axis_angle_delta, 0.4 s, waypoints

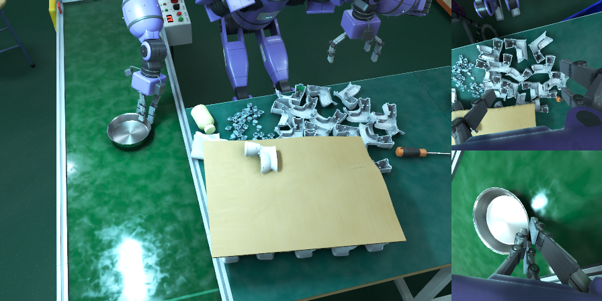R 459 -569 38, 24 -29 -93, -60 71 -38, 2. L 558 126 251, 0 0 -100, 0 100 0, 128. Camera 1582 -552 1185, -61 16 -78, 23 97 1

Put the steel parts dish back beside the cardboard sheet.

right position: 1.0 1.2 6.4; rotation: -0.21 -0.24 0.95 1.1; gripper: 0.0
left position: 0.0 0.0 0.0
